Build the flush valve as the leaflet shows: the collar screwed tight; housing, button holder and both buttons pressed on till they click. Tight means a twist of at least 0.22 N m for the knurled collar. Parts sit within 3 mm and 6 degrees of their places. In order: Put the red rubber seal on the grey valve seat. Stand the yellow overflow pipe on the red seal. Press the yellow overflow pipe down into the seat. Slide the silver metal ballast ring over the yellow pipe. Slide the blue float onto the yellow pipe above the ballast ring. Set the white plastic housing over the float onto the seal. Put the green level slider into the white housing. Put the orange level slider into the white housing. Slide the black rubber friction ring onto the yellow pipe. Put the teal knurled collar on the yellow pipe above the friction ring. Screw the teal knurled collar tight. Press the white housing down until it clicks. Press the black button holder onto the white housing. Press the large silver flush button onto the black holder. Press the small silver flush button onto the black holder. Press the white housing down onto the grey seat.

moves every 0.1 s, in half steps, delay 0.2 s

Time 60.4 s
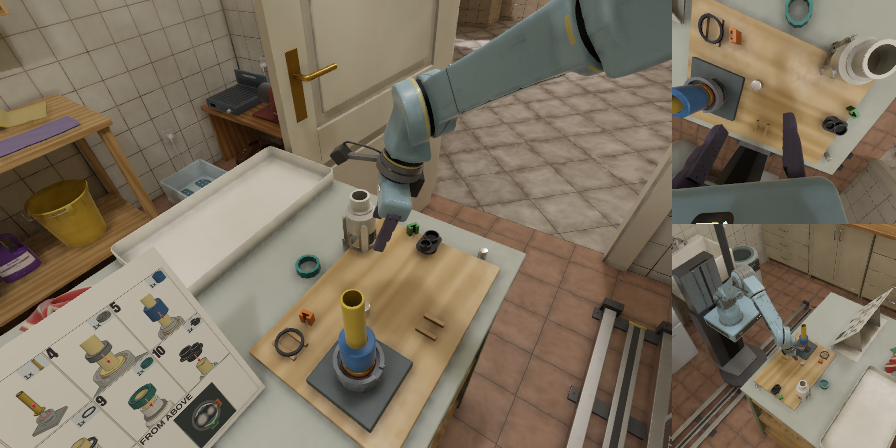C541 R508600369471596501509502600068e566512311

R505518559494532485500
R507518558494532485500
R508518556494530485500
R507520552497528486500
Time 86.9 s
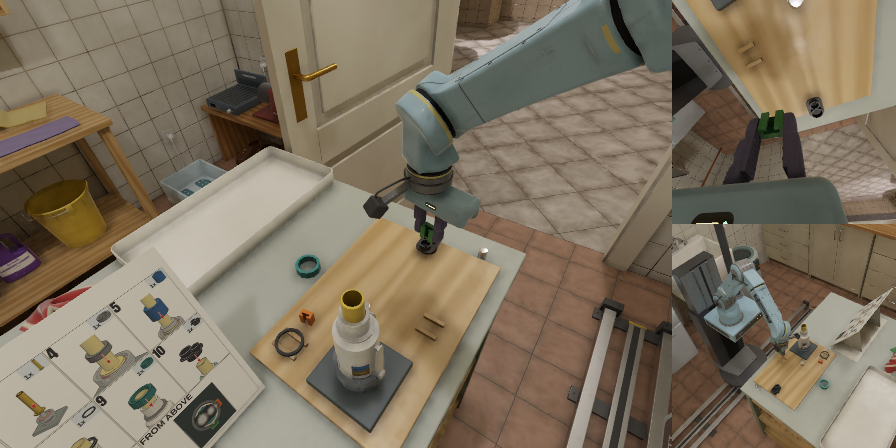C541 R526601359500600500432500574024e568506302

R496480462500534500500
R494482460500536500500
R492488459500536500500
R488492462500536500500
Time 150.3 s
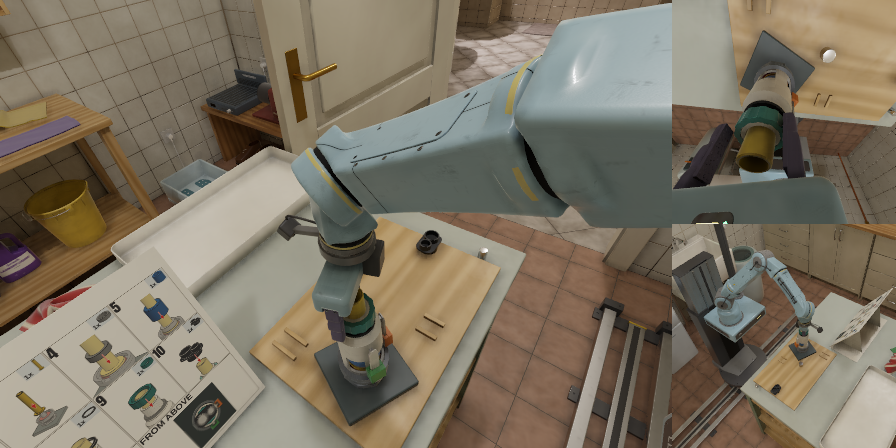C541 R497601327501600500529500596067e547514275

hold
R502500500500480500500
R500500500500446500500
R500500500500424500500
R500500500500418500500
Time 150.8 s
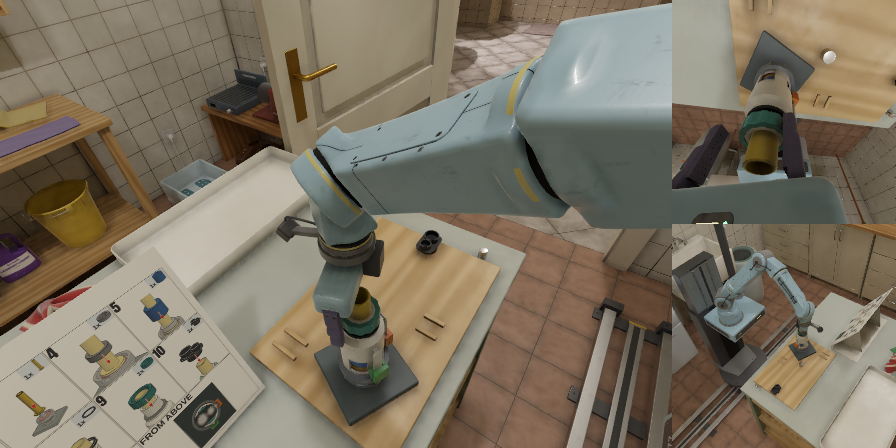C541 R497601327501600500523500597068e547513275

R500500500500418500500
R500500500500416500500
R500500500500416500500
R500500500500418498500
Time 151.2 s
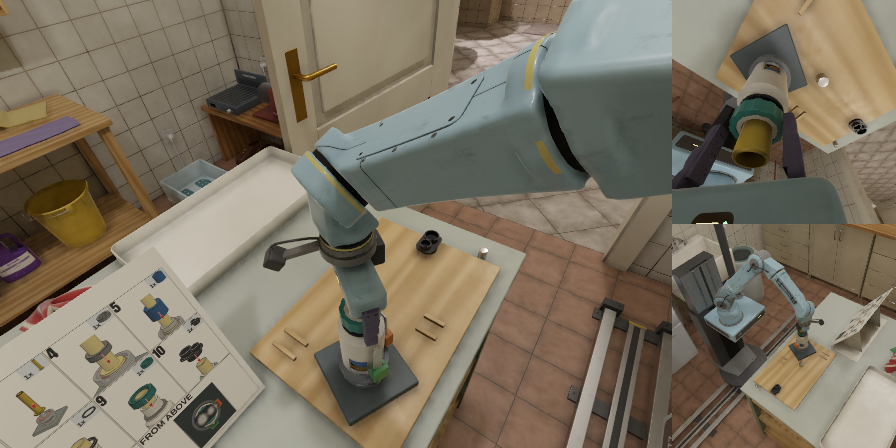C541 R497601327501600500471500596068e551511280

R500500500500518500500
hold
hold
hold
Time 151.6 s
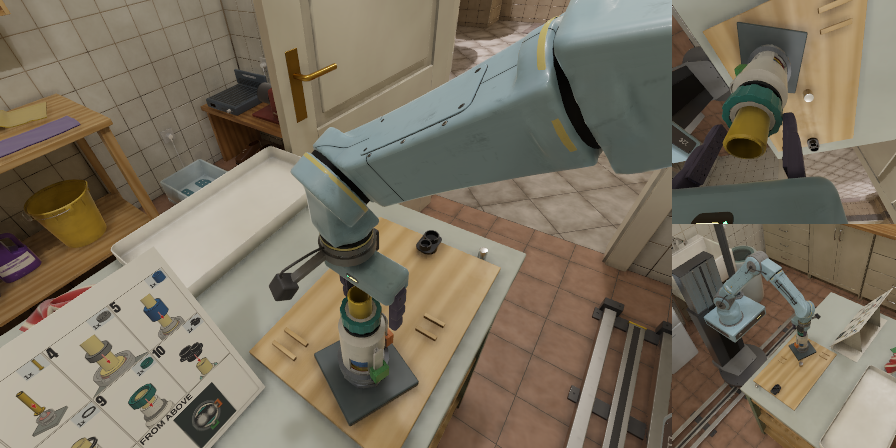C541 R497601328500600501435500576068e553510283

hold
R500500500500504500504
R500500500500508500500
R500500500500508500500
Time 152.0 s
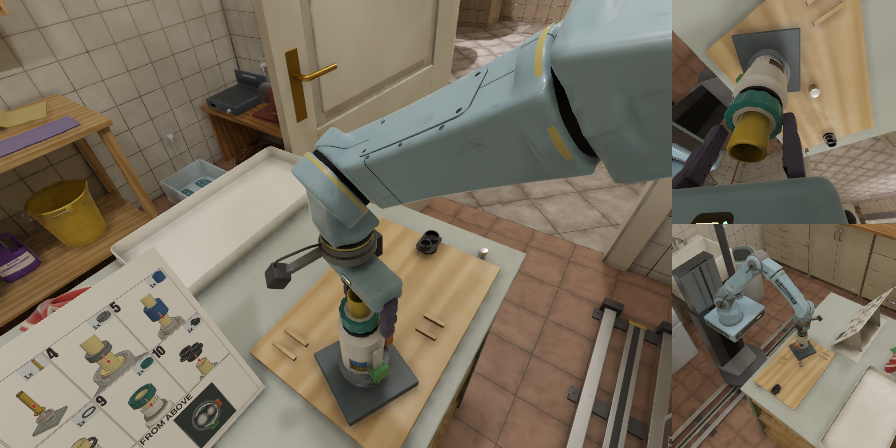C541 R497601327500600501442500581068e552510282

R500500500500508500500
R500500500500508500500
R500500498500508500500
R500500500500508500500
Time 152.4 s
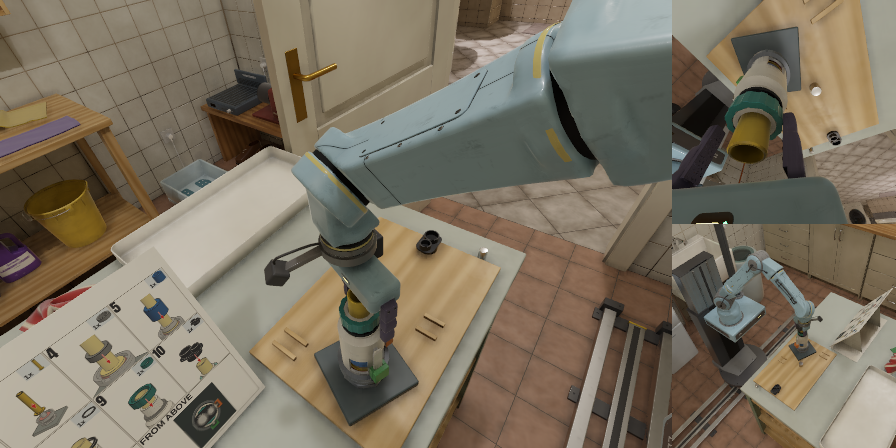C541 R497601327500600501446500584072e552510282

R500500500500508500500
R500500500500508500500
hold
hold
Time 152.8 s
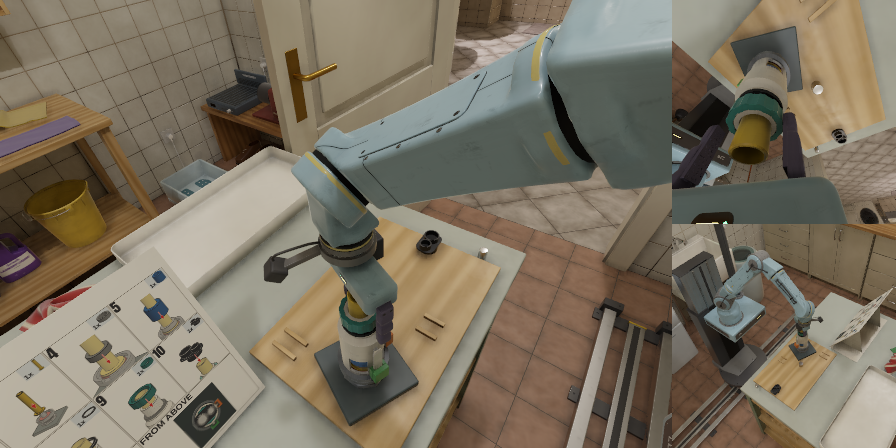C541 R497601327500600501452500588072e552511281

hold
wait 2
R500500500500484500500
R500500500500448500500
R500500502500422500500
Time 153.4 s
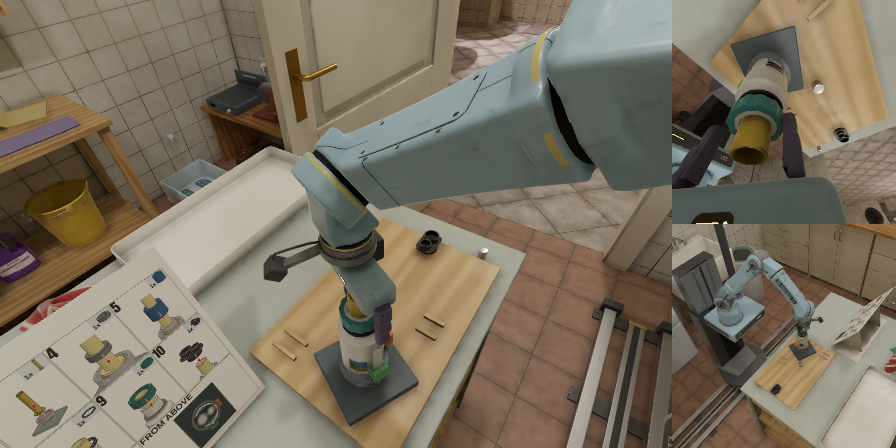C541 R497601327500600501454500589072e551511281

R500500500500414500500
R500500498500412500500
R500500498500416500500
R500500500500512500500
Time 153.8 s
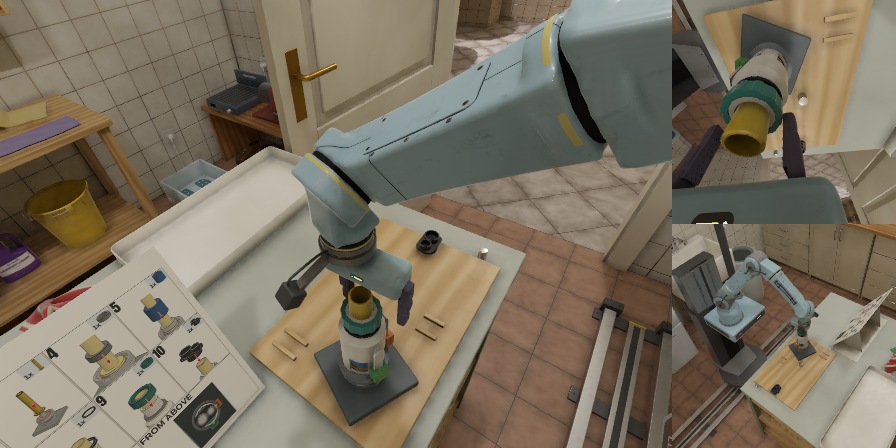C541 R497601327500600501412499548072e554510285

hold
hold
hold
hold
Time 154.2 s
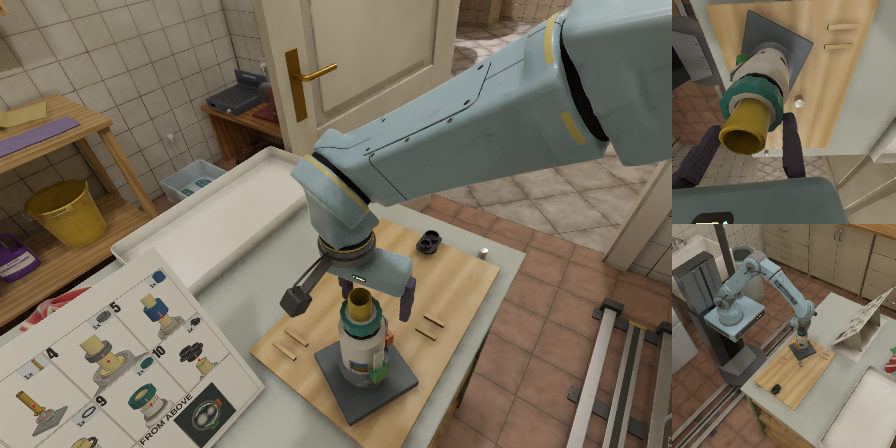C541 R496601327500600501411499545072e555509286

R500500500500502500500
R500500500500506500500
R500500500500508500500
R500500500500508500500
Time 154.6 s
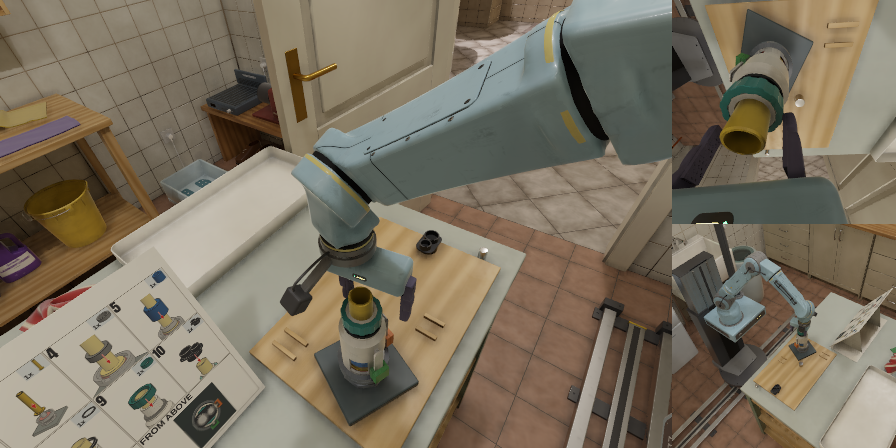C541 R497601327500600501411499546072e555509286

R500500500500508500500
R500500500500508500500
R500500498500508500500
R500500498500508500500
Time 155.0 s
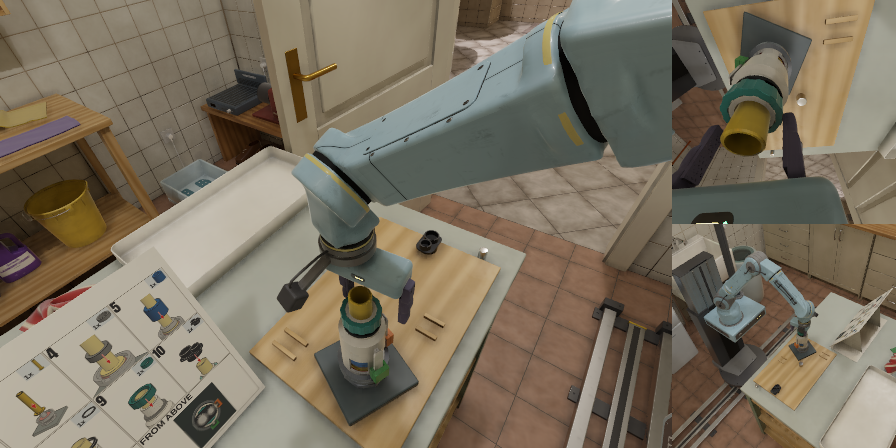C541 R497601328500600501415499552072e554510285

R500500498500508500500
R500500500
hold
hold
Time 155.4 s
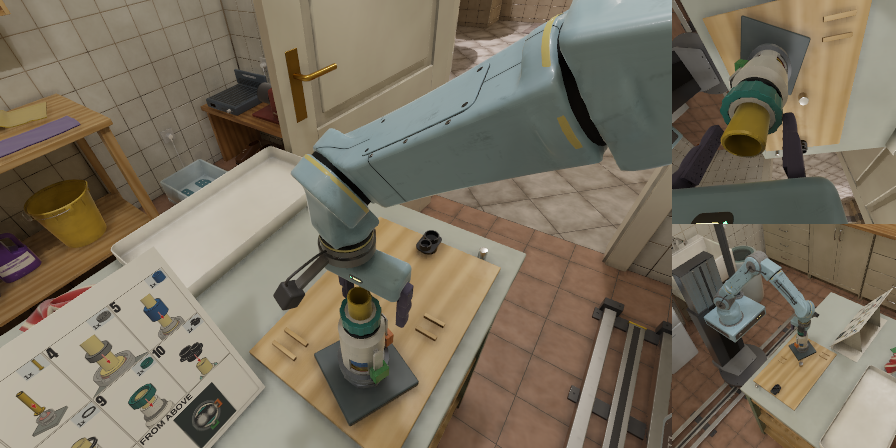C541 R496601327500600501418499557072e554510285

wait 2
R500494500
R500490500
R500488500
R500488500
R500488500
